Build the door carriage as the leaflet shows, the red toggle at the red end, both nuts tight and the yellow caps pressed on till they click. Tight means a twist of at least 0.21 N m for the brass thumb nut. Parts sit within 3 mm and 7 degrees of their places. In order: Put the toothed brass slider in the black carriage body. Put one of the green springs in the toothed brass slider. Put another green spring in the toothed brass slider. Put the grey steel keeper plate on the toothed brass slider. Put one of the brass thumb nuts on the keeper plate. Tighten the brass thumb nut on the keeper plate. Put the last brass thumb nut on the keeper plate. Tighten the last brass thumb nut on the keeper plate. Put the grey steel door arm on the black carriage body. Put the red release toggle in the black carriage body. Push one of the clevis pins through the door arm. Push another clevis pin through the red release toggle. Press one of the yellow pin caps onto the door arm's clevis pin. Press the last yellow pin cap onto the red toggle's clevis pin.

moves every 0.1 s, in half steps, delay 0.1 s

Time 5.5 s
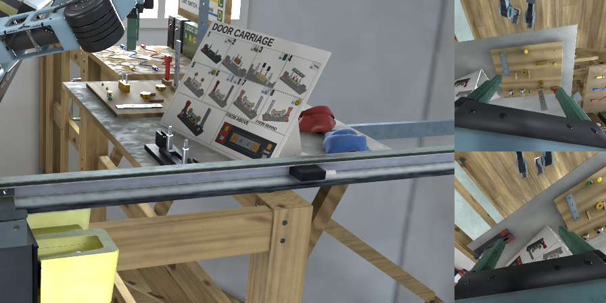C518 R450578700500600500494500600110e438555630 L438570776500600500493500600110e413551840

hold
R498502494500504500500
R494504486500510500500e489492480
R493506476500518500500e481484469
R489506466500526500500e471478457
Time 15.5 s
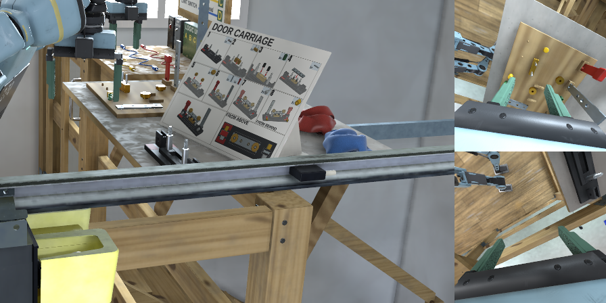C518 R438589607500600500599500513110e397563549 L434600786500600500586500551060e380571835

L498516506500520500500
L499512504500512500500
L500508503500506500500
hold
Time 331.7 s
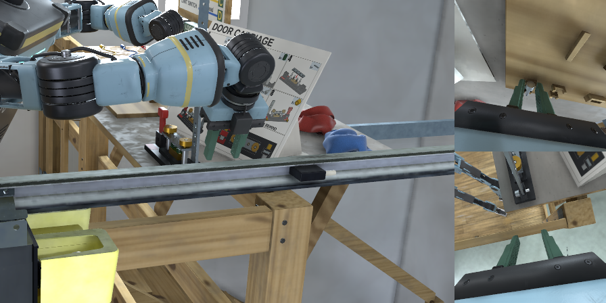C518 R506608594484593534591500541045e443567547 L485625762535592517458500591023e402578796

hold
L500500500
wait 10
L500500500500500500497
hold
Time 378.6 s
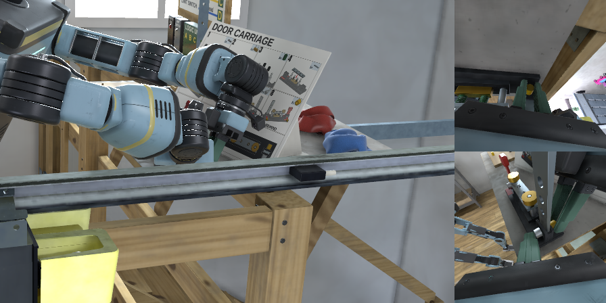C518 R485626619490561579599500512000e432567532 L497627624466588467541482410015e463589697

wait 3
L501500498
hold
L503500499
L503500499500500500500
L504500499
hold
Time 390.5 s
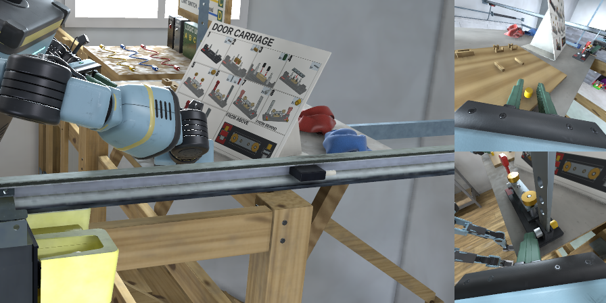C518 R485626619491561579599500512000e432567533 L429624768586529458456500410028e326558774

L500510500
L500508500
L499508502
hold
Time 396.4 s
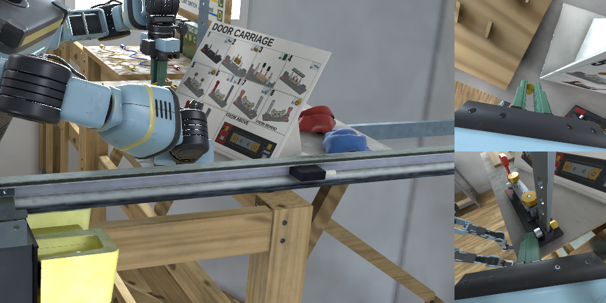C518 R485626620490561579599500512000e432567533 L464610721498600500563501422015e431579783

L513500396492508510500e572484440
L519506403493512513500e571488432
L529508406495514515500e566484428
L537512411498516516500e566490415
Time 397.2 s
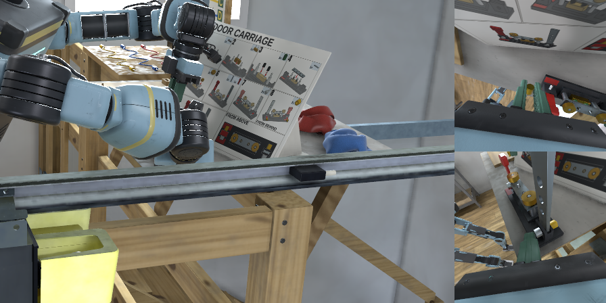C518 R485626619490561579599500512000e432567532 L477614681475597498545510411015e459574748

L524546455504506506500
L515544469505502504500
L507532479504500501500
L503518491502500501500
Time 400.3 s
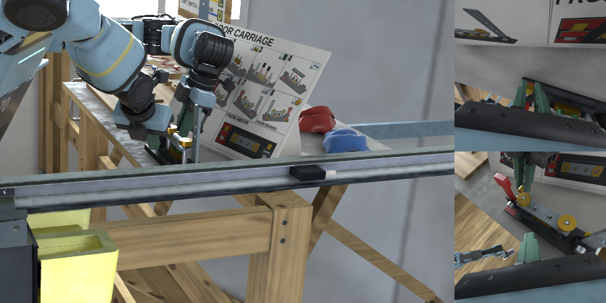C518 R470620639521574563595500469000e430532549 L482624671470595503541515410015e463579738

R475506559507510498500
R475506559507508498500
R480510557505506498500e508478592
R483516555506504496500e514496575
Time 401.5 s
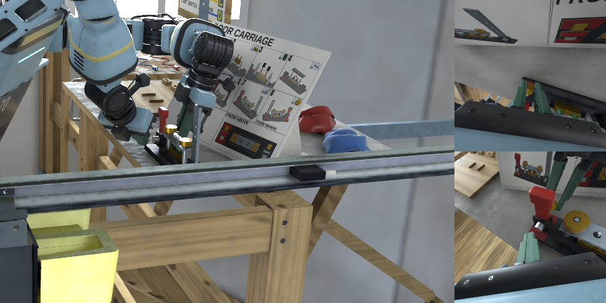C518 R463626664530567568592500460000e437524587 L482624671470595503541515410015e463578738

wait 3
R503500499
R504498499
R506498500e505508487
R508498501e506510483
R506500500e505508487
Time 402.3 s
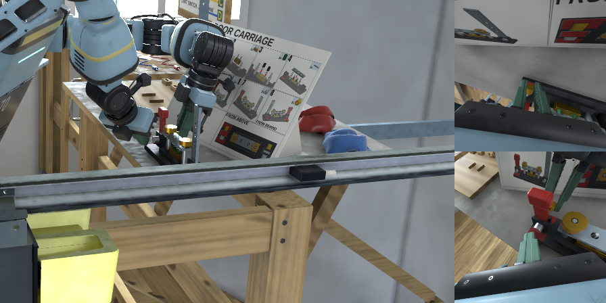C518 R463626664530567568592500460000e437525586 L482624671470596503541515410015e463579738

R504500501e505506493
Re505506493
R502498501
R502500501
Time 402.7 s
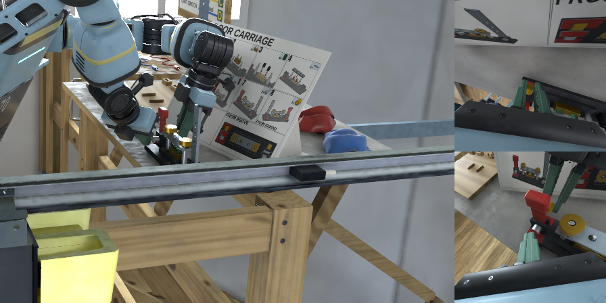C518 R464626665530567568592500460000e438526583 L482624671471596503541515410015e463579738

R504500501
hold
R504500501
hold
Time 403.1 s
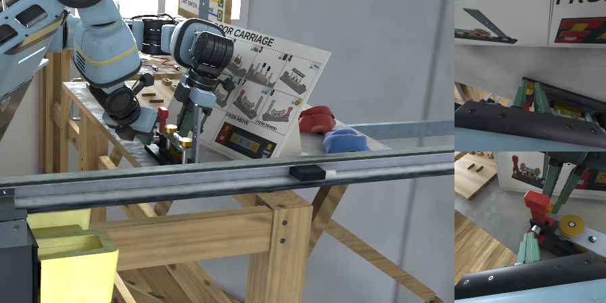C518 R465626665530567568592500460000e438527583 L482624671470595503541515410015e463579738

R504500501
R500500500
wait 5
L500502500
L498506499499500502500
L496510499
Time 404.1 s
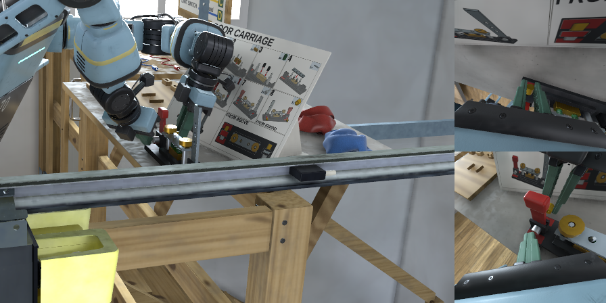C518 R465626665530567568592500460000e438527584 L482624671470596503541515410015e463579738

L494512498499500502500
L496510499499498502500
hold
hold
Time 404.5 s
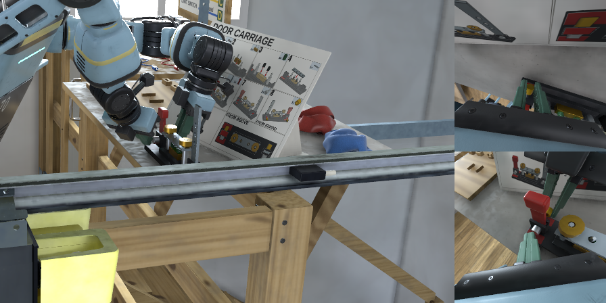C518 R465626665530567568592500460000e438527584 L481627671469595502541516410015e463580738

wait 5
L497500501
L496500501
hold
L496500499
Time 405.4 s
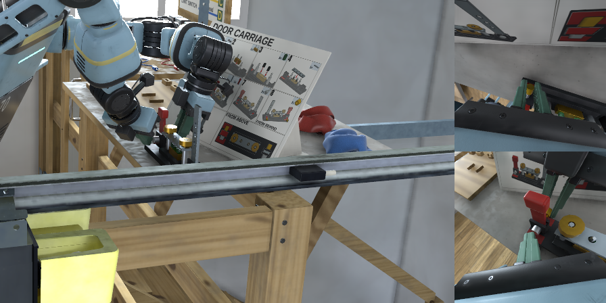C518 R465626665530567568592500460000e438527584 L480627671469595502542516410015e462580738

hold
L498500499
L498500499
L496500499
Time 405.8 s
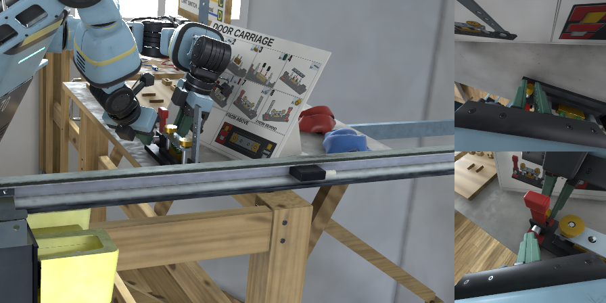C518 R465626665530567568592500460000e438527584 L480627671469595502542516410015e462580738

L496500499
L496500499
L497500497
L497500497
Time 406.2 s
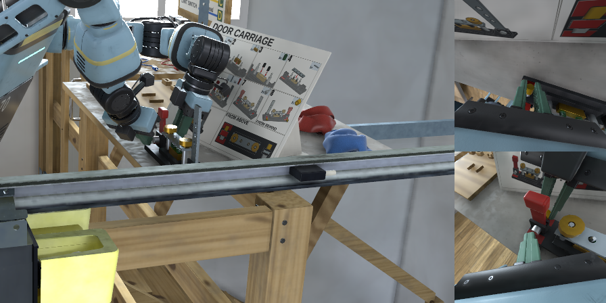C518 R465626665529567568592500460000e438527584 L479627671469595502542516410015e462580738

hold
L496500499
L496500499
L496500499
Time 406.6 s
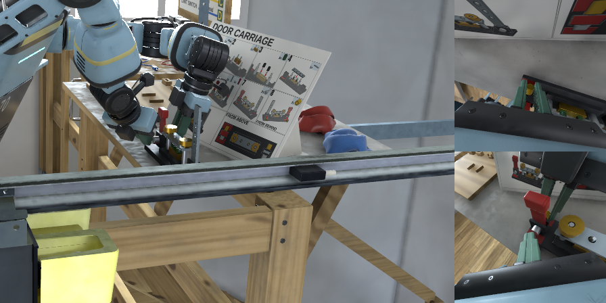C518 R465626665530567568592500460000e438527583 L478627670469595502541516410015e462581738

hold
L498498499
L498498499
L496498499
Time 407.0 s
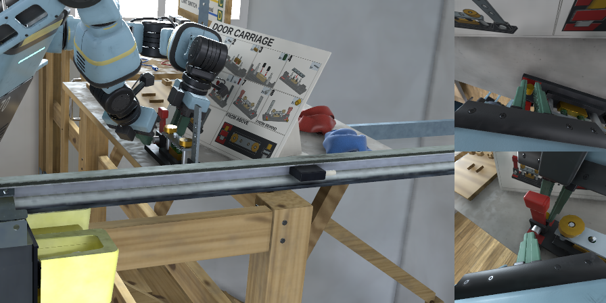C518 R465626665529567568592500460000e438527583 L478627670469595502542516410015e462581738

L496500499
L496500499
R503500499
L496500499
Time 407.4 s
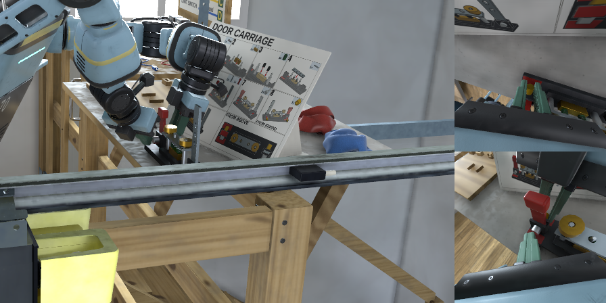C518 R465626665529567568592500460000e438527583 L477626670469595502542516410015e462581738

L495500496
R502500501 L495500496
L493500495499502502500
hold
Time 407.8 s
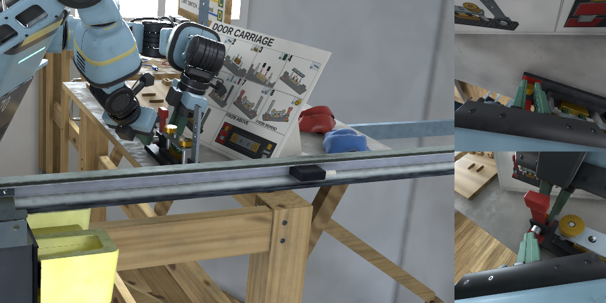C518 R465626665529567568592500460000e438527583 L477627670469595502542516411015e462581738

R500500500500500500500 L500500500499500502500
hold
hold
hold
hold
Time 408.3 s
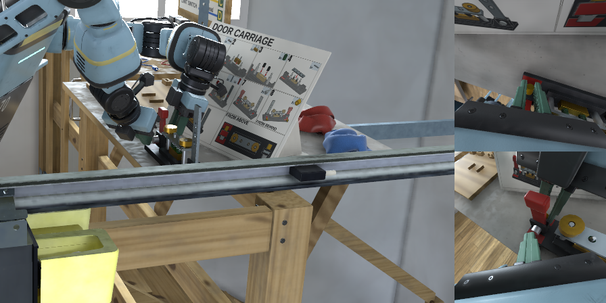C518 R465626665529567568592500460000e438527583 L477627670469595502542516410015e462581738

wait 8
L502500501
hold
L504500501
hold
hold
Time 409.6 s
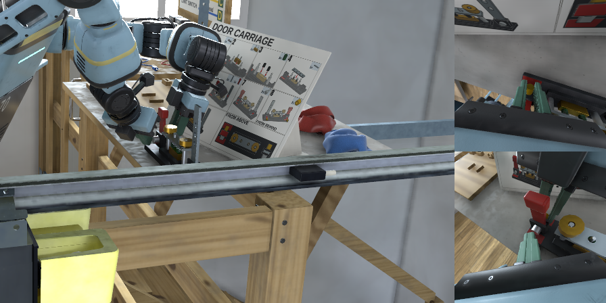C518 R465626665529567568592500460000e438527583 L477627670468595502541516410015e462581738

L506498502
hold
L500500500500500500500
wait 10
L502498501501500498515
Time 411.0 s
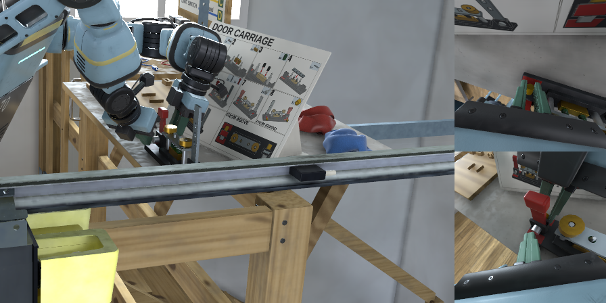C518 R465626665529567568592500460000e438527583 L477627670468595502541516410015e462581738

L502498501501500498511
L500500500500500500500
hold
hold
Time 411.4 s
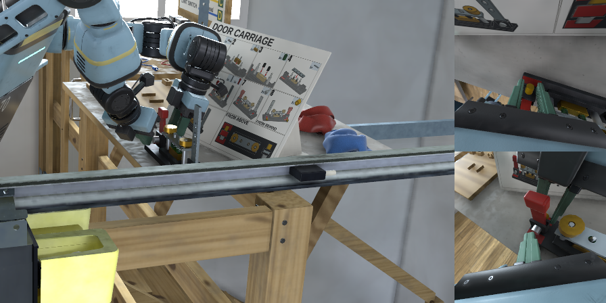C518 R465626665529567568592500460000e438527583 L477627670469595502541516410026e462581738

hold
R494494494 L502486501
R488486485 L506470502
R483478475 L509450505499500497500e499456504
R479472469497498501500e476480460 L511438510497498497500e496444511
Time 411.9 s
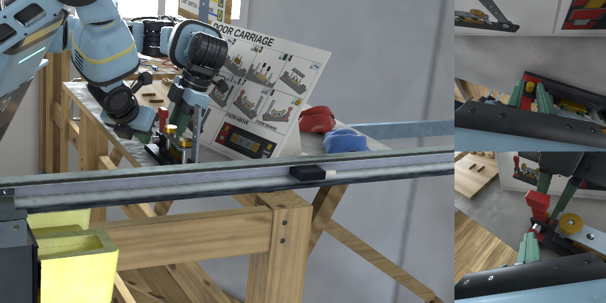C518 R463624663529567568592500460000e436524580 L478622670469595502541515410026e462576738

R480466466496498501500e468476453 L510432520494494492500e490452528
R485464463495498502500e461472454 L504434531491492488500e482468547
R490462461492496504500 L496438541488490485500e474472563
R494464462492496504500 L491448544490490486500
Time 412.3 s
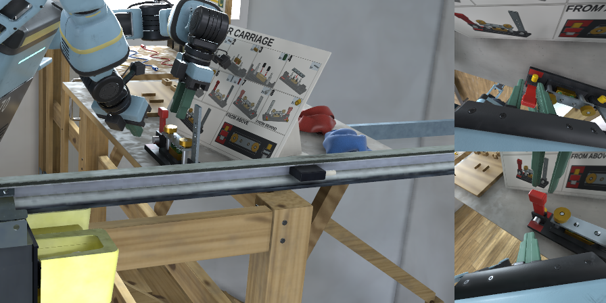C518 R460618656528569567592500461000e430520573 L480610674474597497545509411026e460569744

R498480476495498502500 L492470529494494492500
R501494490e495502483
Re505508487
hold
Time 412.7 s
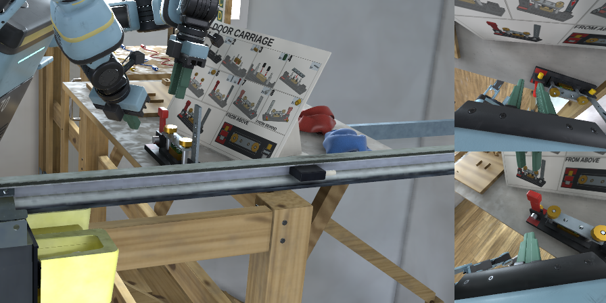C518 R459613650526572565593500463000e425517566 L478602680482598491550502413026e456566752

Re503506492
hold
Re504508489
hold
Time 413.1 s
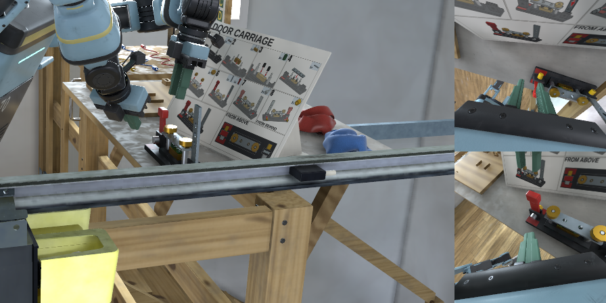C518 R459613650526572565593500463000e426519564 L478603680481598491549502413026e456566752

Re504510489
hold
Re504510489
Re505510487
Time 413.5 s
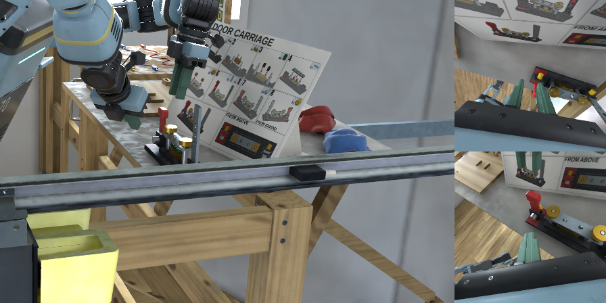C518 R459613650526572565593500463000e426520563 L478603680481598491549502413026e456567752

Re507512486
Re507512486
Re506516483
Re507518481
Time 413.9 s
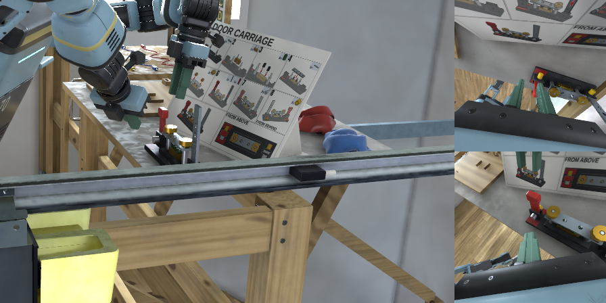C518 R459613650526572565593500463000e428523559 L478603680481598491549502413026e456566752

Re507522479
Re509526475
Re512534470
Re514542467
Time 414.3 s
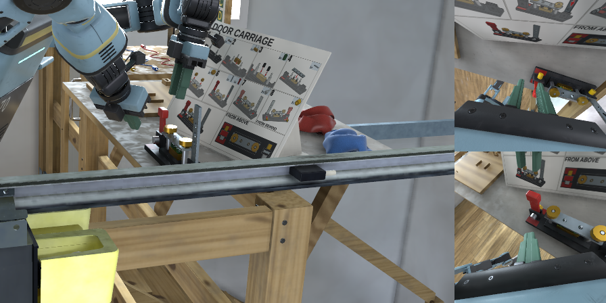C518 R459613650526572565593500463000e429527555 L478603680481598491549502413026e456567752

Re515552463
R500500500e518562462
Re516564461
R502496494500498500540e507554467 L497496509501498498540
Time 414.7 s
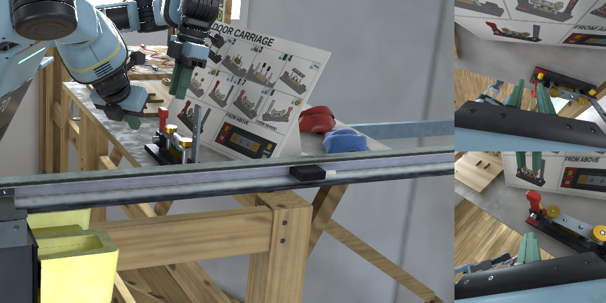C518 R459613650526572565593500463000e433538548 L478603680481598491549502413026e456566752

R503482480495498502540e487516470 L489488532502492494540
R506466466490496503540e472490471 L479478554501488490540
R505460461490496503540e466488469 L472478569503486491533
R505464461490496503535e473506467 L471480570505486491500
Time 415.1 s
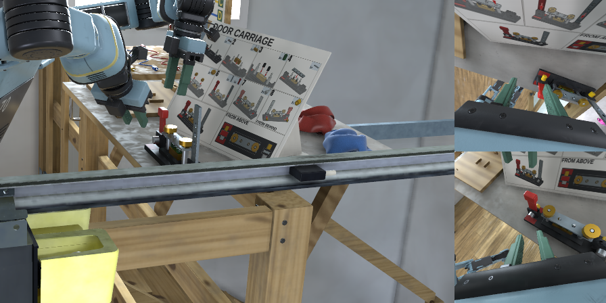C518 R460609646524574563593500464035e431543541 L476600686486599491554501416062e453565758

R506470464492496504500e482522468 L474484563505488493500
R507474468492496504500e490528473 L480486552504490495500
R506482477495496502500e499538478 L484490539503492497500
R505488485496498501500e506544483 L489492526503494497500
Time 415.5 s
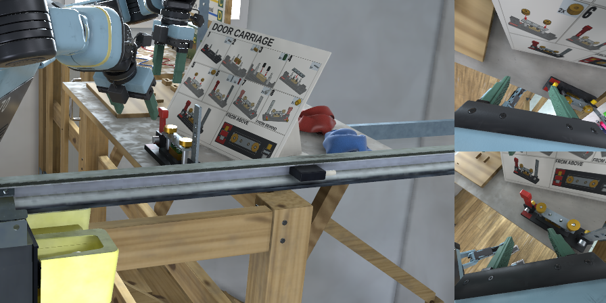C518 R461602638520578559594500467070e426546534 L470597700492599493561500421080e444564770

R503498491497500501500 L496496511
hold
L500500500
hold
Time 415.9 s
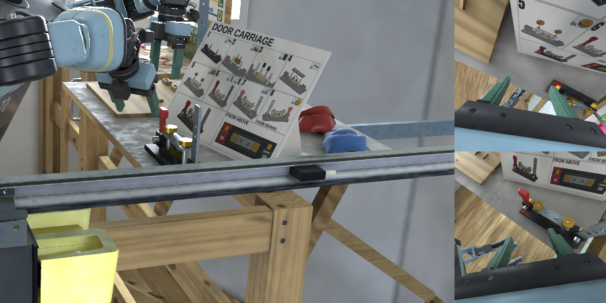C518 R462601636519580557595500468070e427552532 L469595703494600494564500423080e441564772

hold
hold
hold
hold
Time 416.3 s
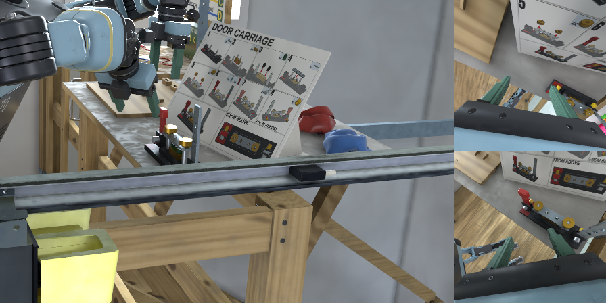C518 R462601636519580557595500468070e427552532 L469596703494600495564500423080e441564773

hold
hold
hold
hold
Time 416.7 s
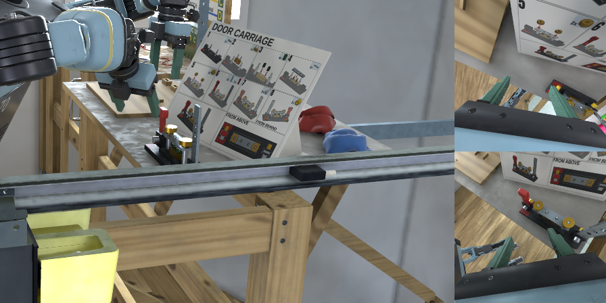C518 R462601636519580557595500468070e427552532 L469596703494600495564500423080e441564773

done
